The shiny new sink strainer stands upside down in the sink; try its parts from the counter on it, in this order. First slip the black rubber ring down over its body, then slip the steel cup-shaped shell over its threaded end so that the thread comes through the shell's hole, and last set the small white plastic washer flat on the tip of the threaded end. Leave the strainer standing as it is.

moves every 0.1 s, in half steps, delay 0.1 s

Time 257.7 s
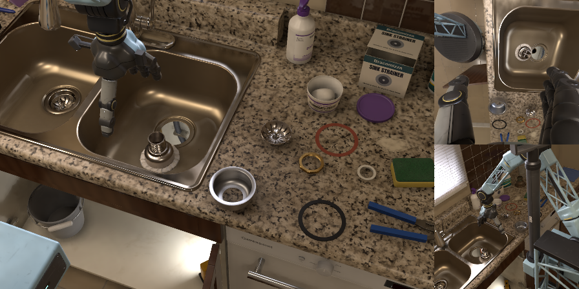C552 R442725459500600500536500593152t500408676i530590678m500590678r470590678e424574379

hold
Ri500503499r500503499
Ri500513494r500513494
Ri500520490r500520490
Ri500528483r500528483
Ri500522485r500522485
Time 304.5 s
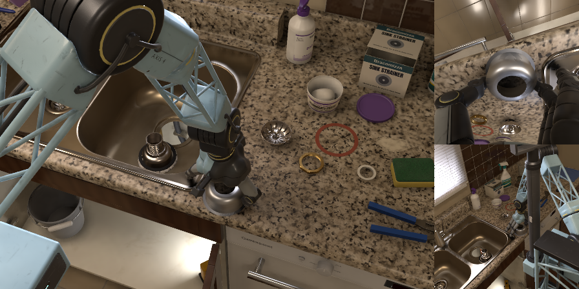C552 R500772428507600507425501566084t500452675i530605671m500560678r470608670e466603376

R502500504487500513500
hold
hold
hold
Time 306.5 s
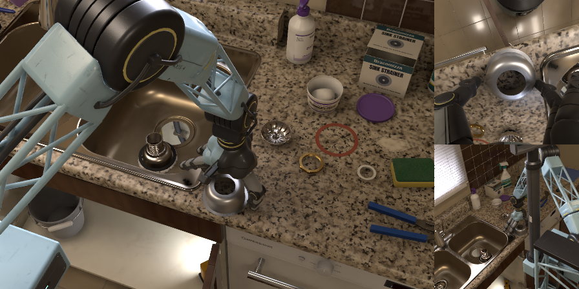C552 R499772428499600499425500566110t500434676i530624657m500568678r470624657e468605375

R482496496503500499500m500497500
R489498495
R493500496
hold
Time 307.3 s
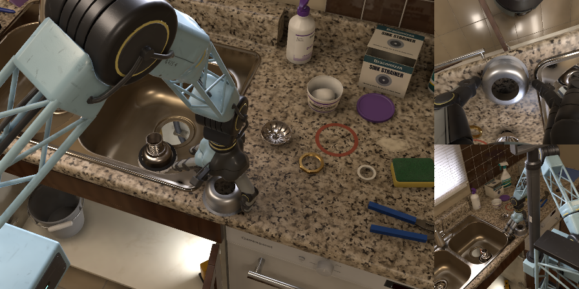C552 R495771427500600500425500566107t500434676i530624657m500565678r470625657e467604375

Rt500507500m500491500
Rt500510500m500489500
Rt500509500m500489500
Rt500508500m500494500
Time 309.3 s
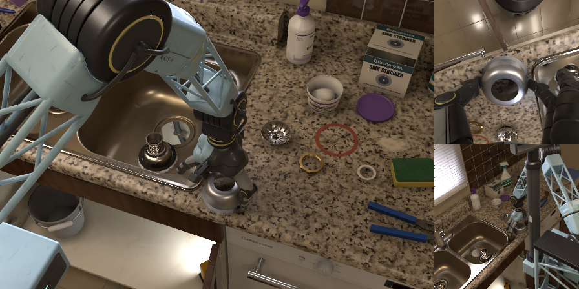C552 R495766428500600500425500566089t500439676i530607670m500552678r470606671e465600373

R483450520500504500500
R468462537498506499500
R456476555498508499500
R443492568500510500500
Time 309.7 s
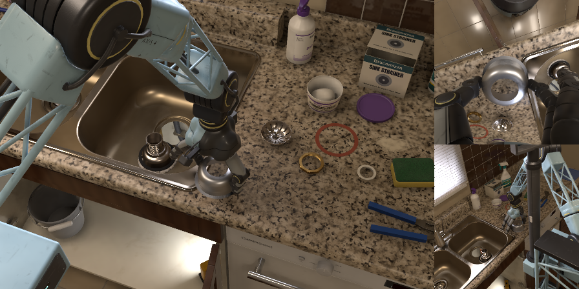C552 R489758435500600500427500569089t500439676i530607670m500552678r470606671e458595375

R437500574500512500500
R433502578500514500500
R429502583500514500500
R428502585500512500500e449516560
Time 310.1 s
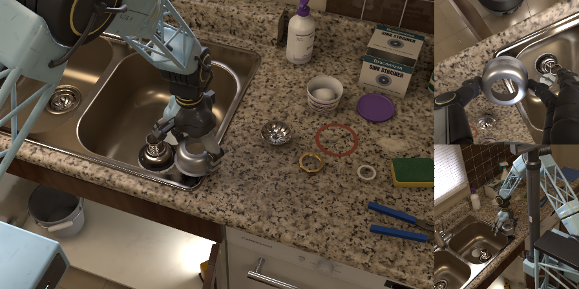C552 R475758451500600500434500575089t500439676i530607670m500552678r470606671e450597386

R429502583500512500500e447518559
R429502583500514500500e447520554
R428502585502514501500e448522553
R430502586503514499500e450524551
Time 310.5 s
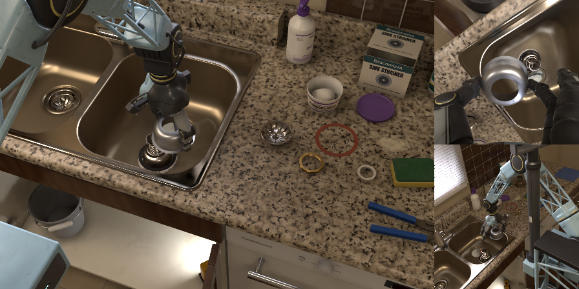C552 R460759469500600500442500582089t500439676i530607670m500552678r470606671e439601398

R429508583501512498500
R436530573500512500500
R447556563500510500500
R466584540
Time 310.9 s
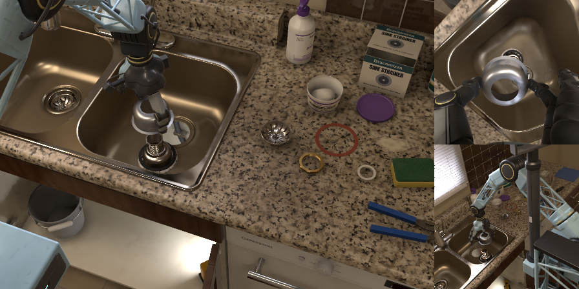C552 R447765485500600499450501586089t500439676i530607670m500552678r470606671e430610409

R483600520503502499500
R496606502
R499602497
R501590498
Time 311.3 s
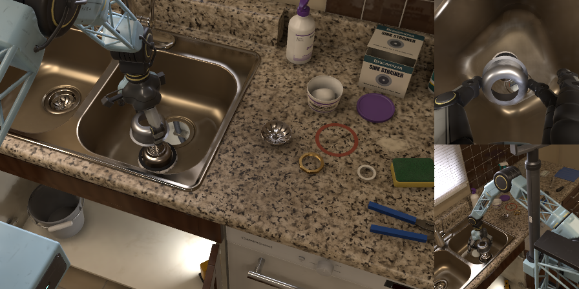C552 R444786487500600499451500587089t500439676i530607670m500552678r470606671e430626418

R501574498
R502550497
R500532496
R501518498
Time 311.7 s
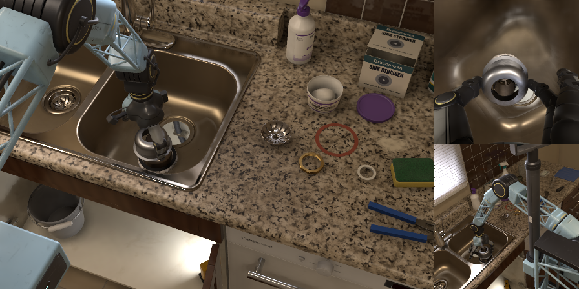C552 R444798487500600500450500587089t500439676i530607670m500552678r470606671e431636421

R500510500
hold
hold
hold
hold
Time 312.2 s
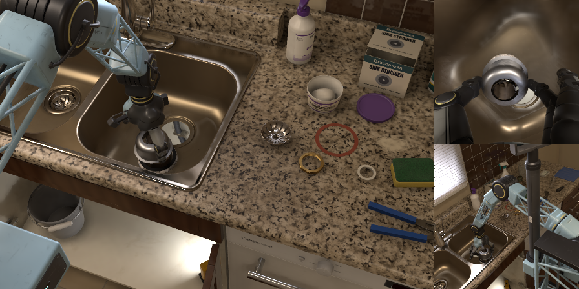C552 R445800487500600500450500587089t500439676i530607670m500552678r470606671e431637421

hold
R504500500
R508502503
R507504504
R502508501
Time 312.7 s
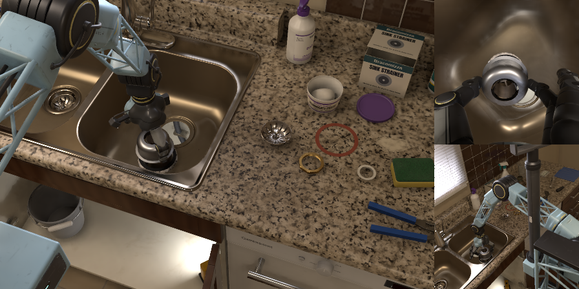C552 R446800488500600500450500587089t500439676i530607670m500552678r470606671e432638421

R500510500
R500510500
R500510500
R498496499
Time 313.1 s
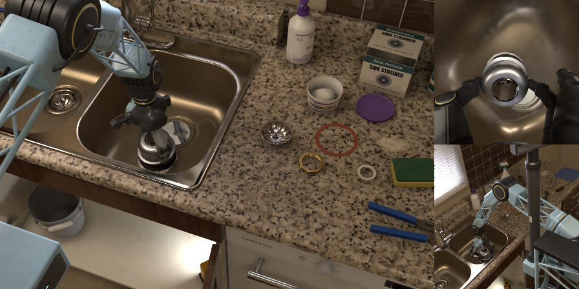C552 R446802488500600500450500587089t500439676i530607670m500552678r470606671e432640421

hold
hold
hold
hold
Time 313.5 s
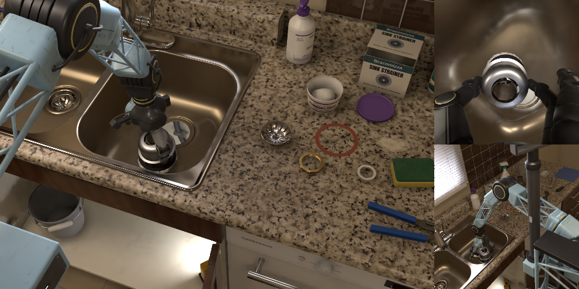C552 R446801488500600500450500587089t500439676i530607670m500552678r470606671e432639421

hold
R500496500497500508500
R502494501496500514500
R504494500495500516500
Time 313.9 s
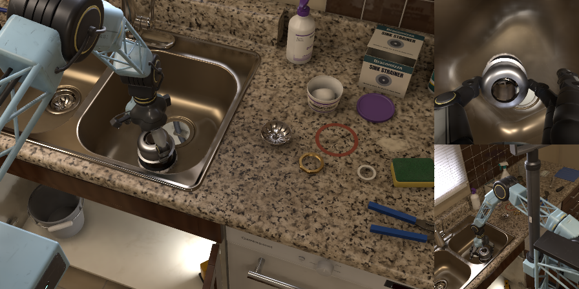C552 R446801488496600499450499587089t500439676i530607670m500552678r470606671e436640420

R503496499495500516500
R500498500497500512500
R503498499499500509500
hold
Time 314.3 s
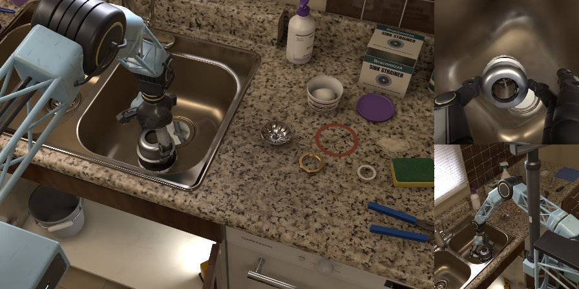C552 R446800488487599496450497587089t500439676i530607670m500552678r470606671e443643417

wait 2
R500500500
hold
R499500497
R499502497
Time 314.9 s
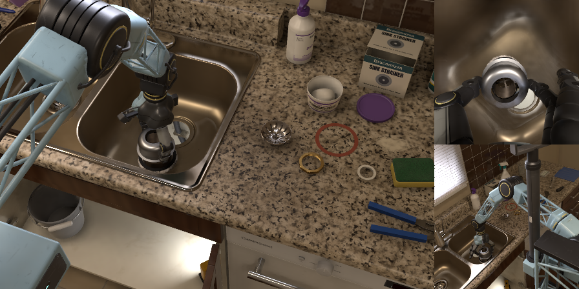C552 R446800488486599496450496587089t500439676i530607670m500552678r470606671e443644417

R499506497
R501508498
R500510500
R500510500
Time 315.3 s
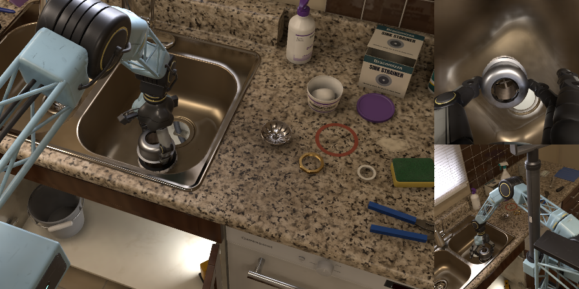C552 R446802488486599496450496587089t500439676i530607670m500552678r470606671e443645417

R498512499
R500510500
R500510500
R501510498
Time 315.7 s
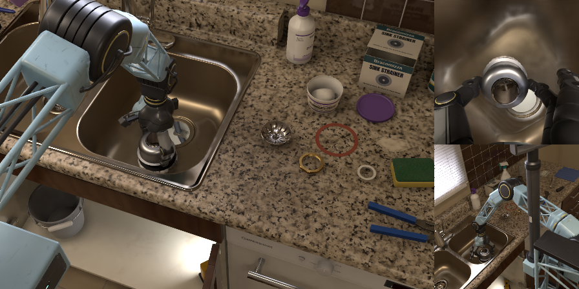C552 R446804488486599496450496587089t500439676i530607670m500552678r470606671e444647418

R499512497
R500510500
R500510500
R498512499
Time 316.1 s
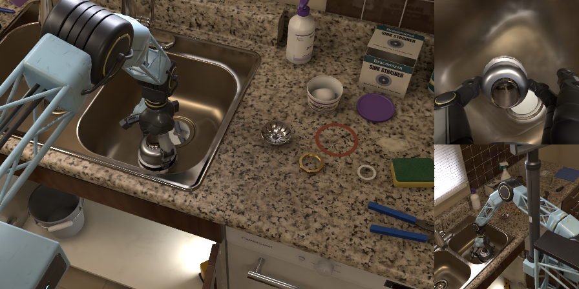C552 R446807488486599496450496587089t500439676i530607670m500552678r470606671e444649418

R499512497
R500510500
R500510500
R498510499
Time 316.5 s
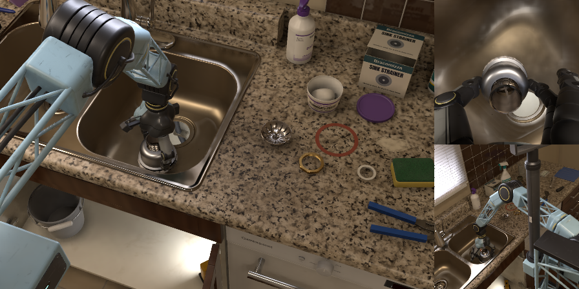C552 R446809488486599496450496587089t500439676i530607670m500552678r470606671e444652418

R498510499
R500510500
R501512498
R501512498
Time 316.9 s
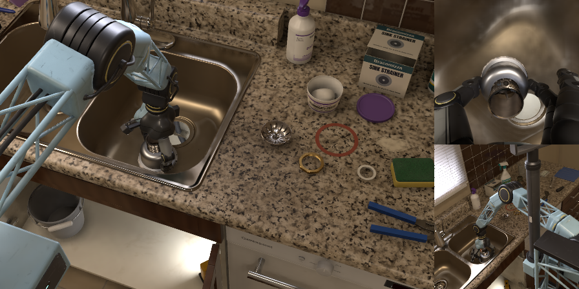C552 R446812488486599496450496587089t500440676i530607670m500552678r470606671e444654419

R500494500
hold
hold
hold
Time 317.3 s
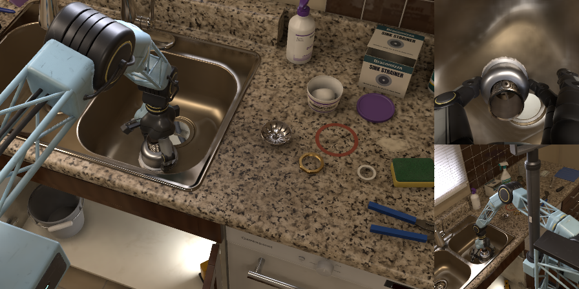C552 R446811488486599496450496587088t500440676i530607670m500552678r470606671e444653419

hold
hold
Rt500502500m500497500
R499500497t500501500m500499500
Rt500499500m500501500
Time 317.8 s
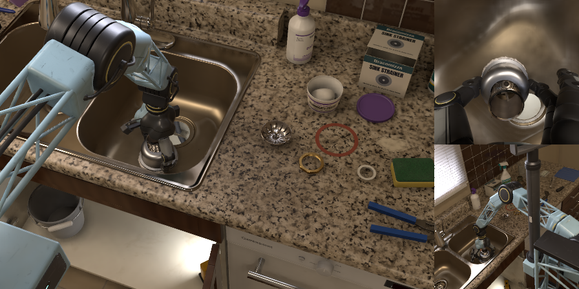C552 R446811488486599496450496587089t500440676i530607670m500552678r470606671e444653419

hold
Rt500498500m500501500
Rt500498500m500501500
Rt500495500i500501499m500505500r500501499
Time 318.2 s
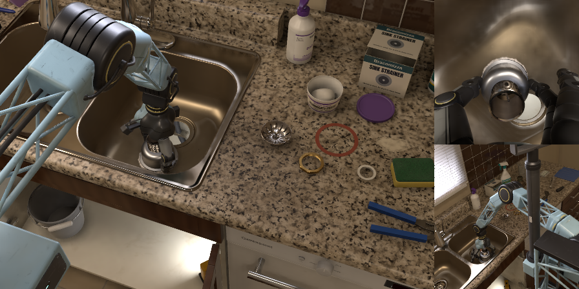C552 R446811488486599496450496587092t500439676i530607670m500554678r470606671e444653419

Rt500494500i500509494m500509500r500510494
Rt500496500i500513490r500513491
Rt500499500i500514490r500513491
Rt500501500i500510492r500510492
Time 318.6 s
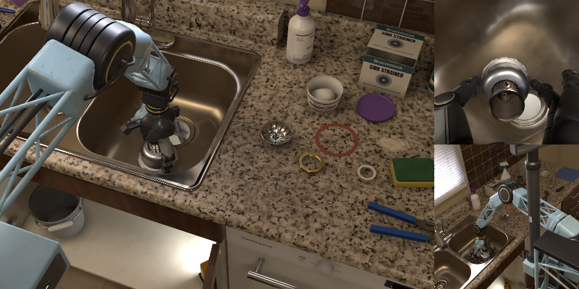C552 R446811488486599496450496587104t500434676i530616664m500561678r470615664e444653419

hold
Ri500502498r500504496
Ri500504497
hold
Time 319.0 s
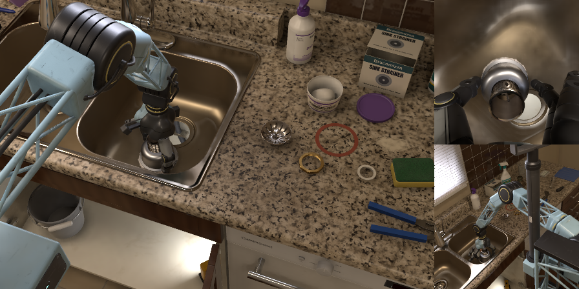C552 R446811488486599496450496587103t500435676i530622659m500562678r470623658e444653419

Ri500502498
Ri500501499r500501500
R500488500t500504500m500497500
R500466500t500507500m500493500
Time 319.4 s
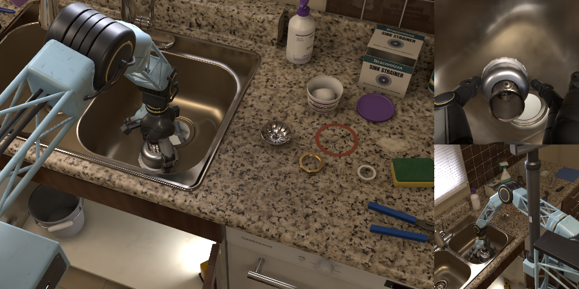C552 R446811488486599496450496587103t500436676i530625657m500562678r470625656e444652419

R500438500t500510500m500490500
R500414500t500510500m500489500
R500396500t500508500m500489497
R500388500499500502500t500506500m500488492
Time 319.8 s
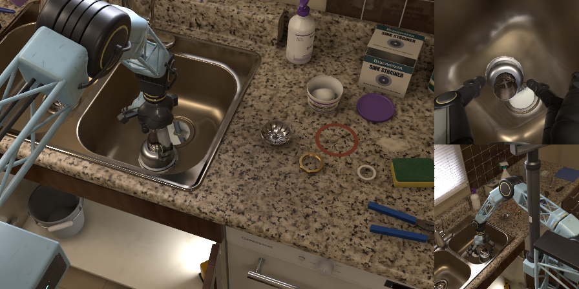C552 R446795488487599497450496587080t500446676i530625657m500549678r470625657e443639415

R500384500t500505500m500488487
R500384500t500507495m500495492
R503386499t500510490m500496492
R507386497t500511486m500497495
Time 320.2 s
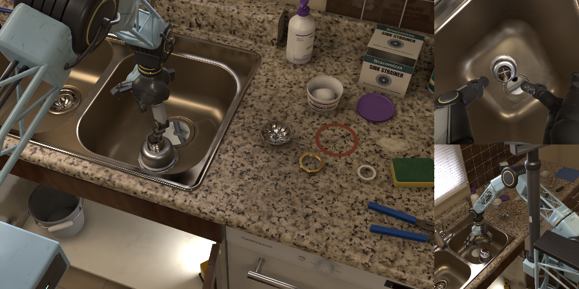C552 R446771488486599497451496587061t500454672i530625657m500538666r470625657e442621409

R524394491498500499500t500509493i500499501m500496498
R551410482t500508500i500495504m500487495r500497503e504444463
R579438471499502497500t500498501i500500499m500500499r500499500
R597468466499502497500t500499495i500501499r500500499
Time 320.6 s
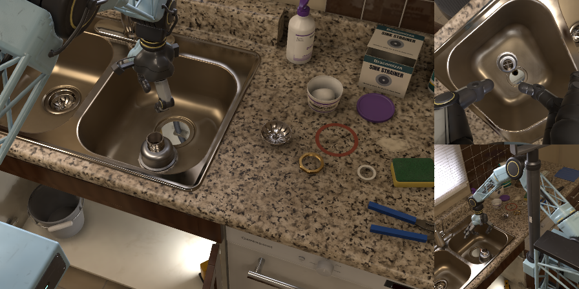C552 R456752484488599497451496587042t500464665i530622659m500529661r470623659e443609401

R605490464500502496500t500498495r500502498
R608502463
R607506460500500496500t500499499
R608506459501500494500
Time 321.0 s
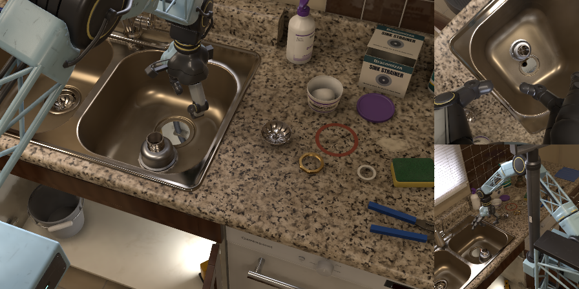C552 R478752477490599498451497587050t500462660i530625657m500535662r470625656e453610395

R607504460
R606504462503502495500
R608506463503502495500
R607506460501502494500
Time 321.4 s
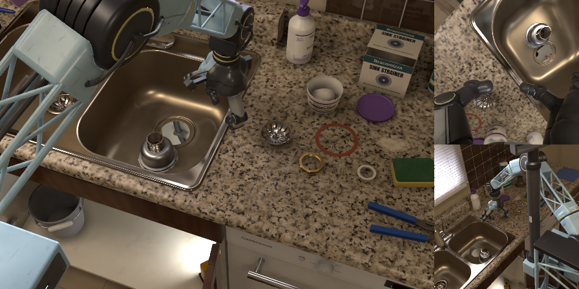C552 R500753469493600500452497588050t500462660i530625657m500535662r470625657e462613388

R607504460501500494500
R606506462501500494500
R606506462503502495500e536528480
R608506463503502495500
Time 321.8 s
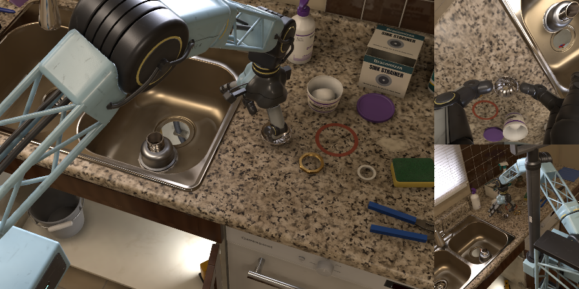C552 R523754461497600501452498588050t500462660i530625657m500535662r470625657e471619383

R607506460501502494500
R607506460501500494500
R607506460501500494500
R606504462501502494500
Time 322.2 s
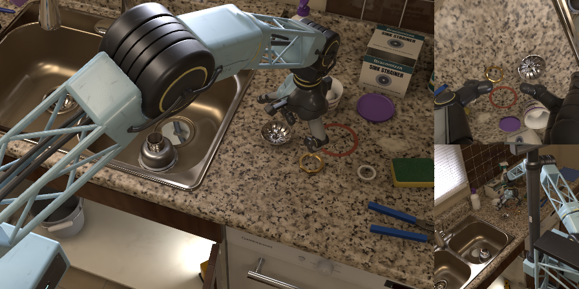C552 R546755453500600502453499588050t500462660i530625657m500535662r470625657e479627378

R606506462501502494500
R607506460503500495500
R604514461503500495500
R599528465501502494500
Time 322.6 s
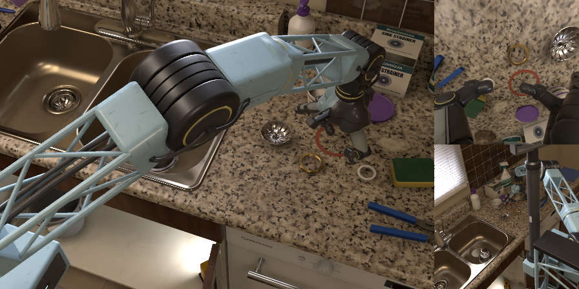C552 R568757446503600503453499588050t500462660i530625657m500535662r470625657e487640374

R578546473501502494500
R550562484
R524560491
R507546497
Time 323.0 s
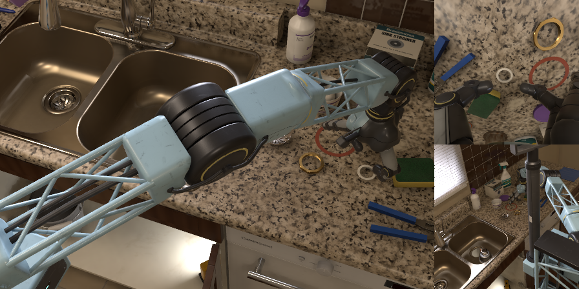C552 R580768441504600504454499589050t500462660i530625657m500535662r470625657e491658373

R500526500
R497514501
R500508500
R500504500
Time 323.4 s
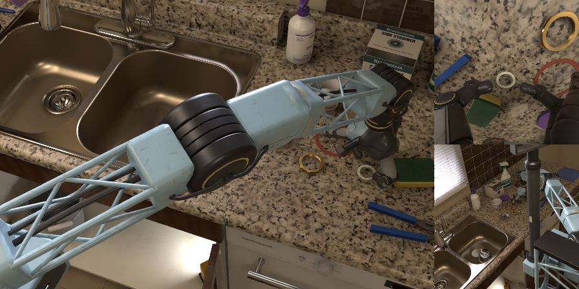C552 R580772441505600504454499589050t500462660i530625657m500535662r470625657e491661374

hold
hold
hold
hold
R498502499
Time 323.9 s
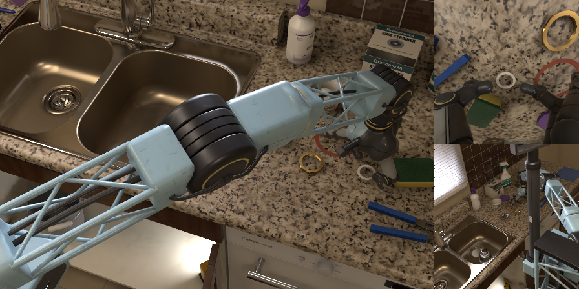C552 R580772442505600504454499589050t500462660i530625657m500535662r470625657e491661374

R498506499
R500508500
R500510500
R500510500
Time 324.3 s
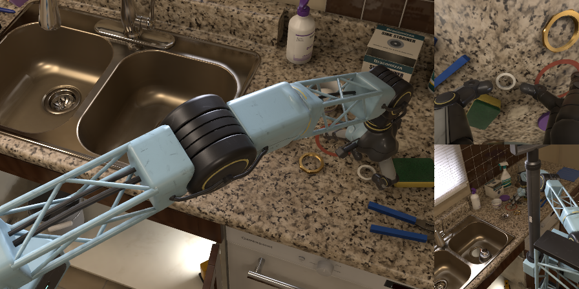C552 R580773442505600504454499589050t500462660i530625657m500535662r470625657e491662374

R501510498
R501510498
R501510498
R500510500
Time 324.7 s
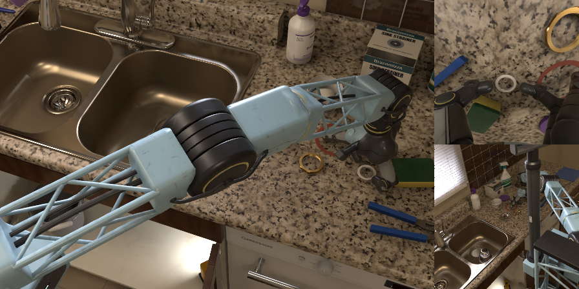C552 R580776441505600504454499589050t500462660i530625657m500535662r470625657e491664374

R498510499
R498510499
R500498500
hold
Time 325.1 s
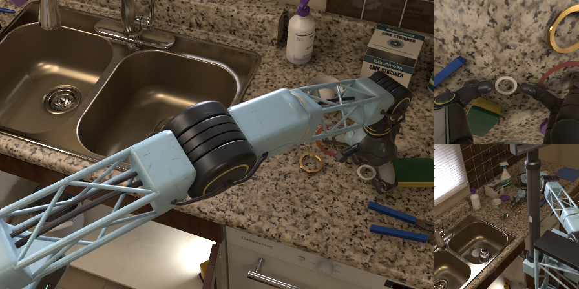C552 R580777441506600504454499589050t500462659i530625657m500535661r470625657e491665374

hold
R498500499
hold
Rt500501500
hold
R498502499
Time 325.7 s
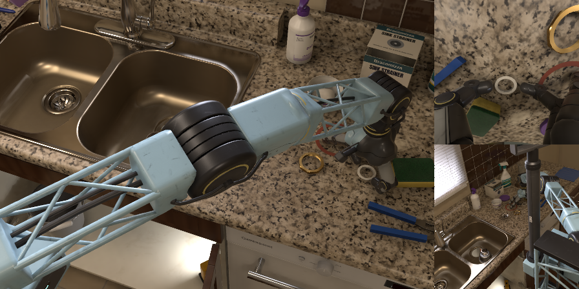C552 R580777441505600504454499589050t500463659i530625657m500536662r470625657e491665374

R498506499
R500500500
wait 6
Rt500503499m500496499
Rt500504499m500495499
Rt500504499
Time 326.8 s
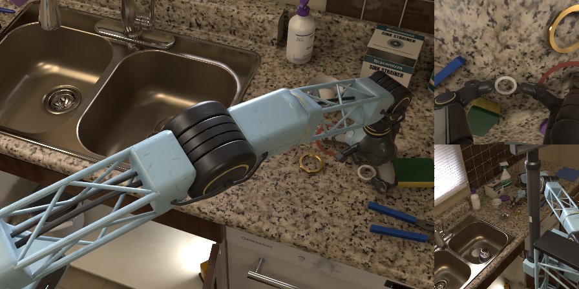C552 R580777442505600504454499589045t500465659i530625657m500533661r470625657e491665374

Rm500497499
Rm500494499
Rt500504500
Rt500506500m500495500
R499500497t500502499i500499501m500499499r500499501
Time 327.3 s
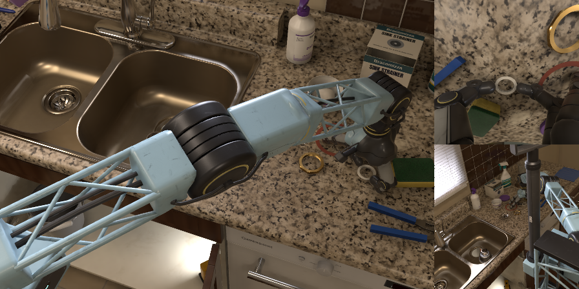C552 R580777442505600504454499589037t500467658i530625657m500528660r470625657e491665374

Rt500502498i500494505m500496498r500493506
R498504499t500501499i500493506
Rt500502499i500492506m500496499r500492506
Rt500502500i500492506r500492506
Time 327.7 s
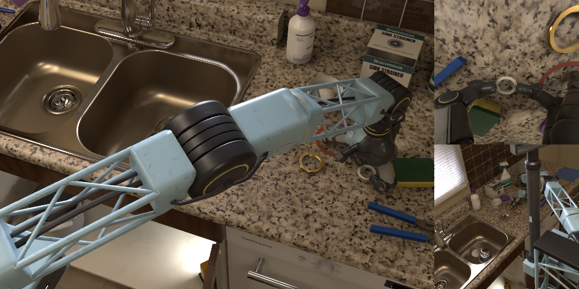C552 R580777441505600504454499589035t500469657i530619661m500527659r470619662e491665374

Ri500492506r500492506
Ri500492505r500492505
Ri500492505r500493504
R501498498i500492505r500495503
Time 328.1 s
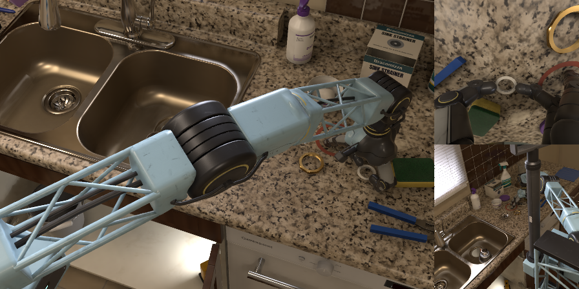C552 R580777442505600504454499589034t500469658i530614665m500527659r470610668e491665374

R501490498
R501478498
R498466499t500503499i500495503m500497499r500498501
R500452500
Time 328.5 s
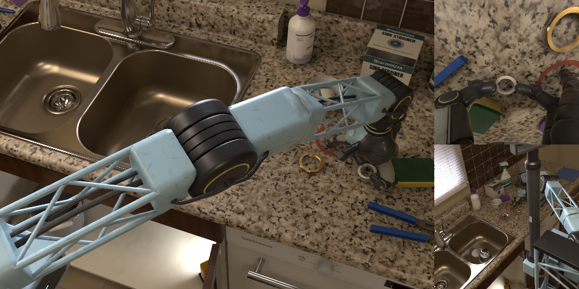C552 R580774441505600504454499589033t500469658i530608669m500526659r470606670e491661373

R500440500
R498432499
R496422502
R479422508500500500500
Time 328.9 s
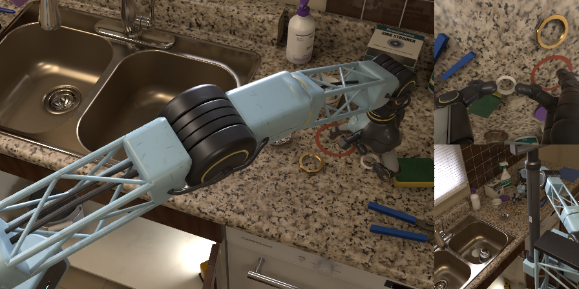C552 R580761441506600504454499589033t500470658i530606670m500526659r470605671e490650372

R454426516
R427446523
R408472530
R398496536499498502500
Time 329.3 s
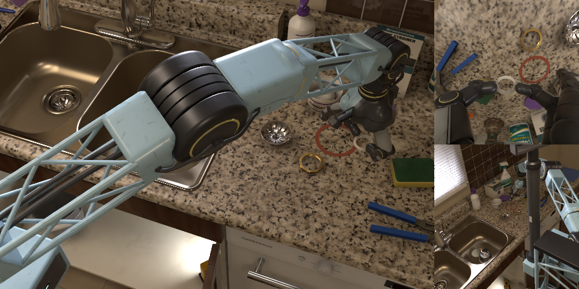C552 R569748445506600504454499589033t500470658i530606670m500526659r470605671e484631373

R395506536
R392508537
R393506535
R395508536
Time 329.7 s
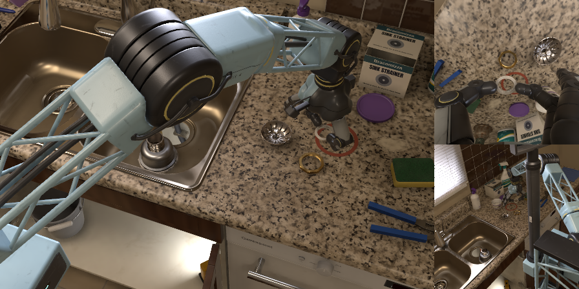C552 R547750453506600504453499588033t500470658i530606670m500526659r470605671e476620377

R395508536500498500500
R395510536
R395506536
R395508536
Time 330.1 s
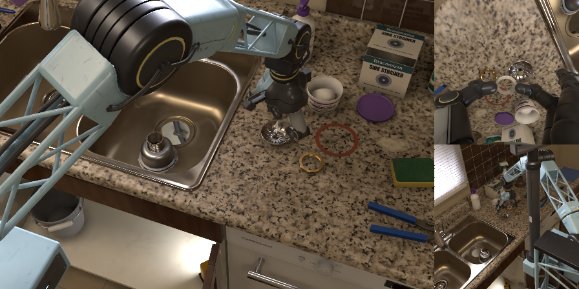C552 R525752460506600504453500588033t500470658i530606670m500526659r470605671e467612383

R395508536
R393510535
R393508535499498502500e447482536
R395508536e446484537
